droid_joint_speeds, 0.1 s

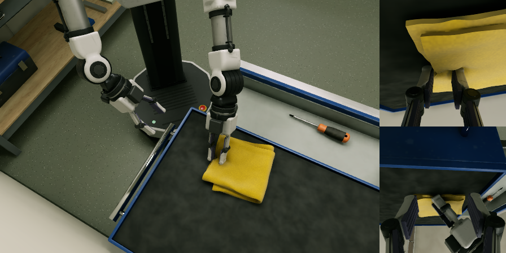R joints 136 -2 98 70 -32 -111, 653 -130 1055, 36 48 -80, -80 60 0, 60. L joints 115 -19 63 44 -18 -64, 783 12 985, 54 -28 -80, 66 73 19, 22. Torso joints 700. Camera 1087 -117 1766, -47 9 -88, 28 96 -5

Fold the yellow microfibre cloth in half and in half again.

[0.00, 0.00, -0.01, 0.00, 0.00, 0.01, 0.37, -0.03, 0.03, -0.05, -0.06, 0.05, 0.00, 0.87, 0.000]
